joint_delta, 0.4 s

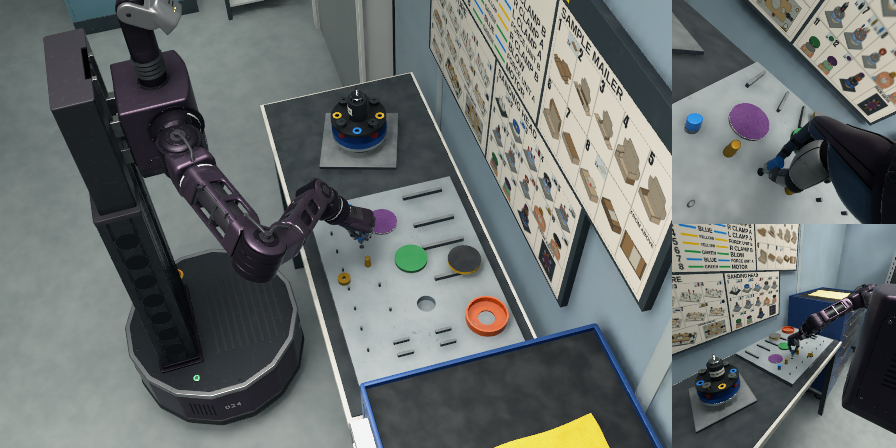R joints 88 77 -117 131 -150 59 -95, 413 -270 70, 0 0 -100, 99 -14 0, 4, tips 13 27 104, 14 50 106, 6 37 53, -8 35 48, -18 34 43. Torso joints 593. Base. Camera 129 -1400 1577, 12 61 -78, 96 -28 -7

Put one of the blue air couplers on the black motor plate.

R525498519522541533486496t502509498i501490497m500500500r500500500l500501499 B500500500
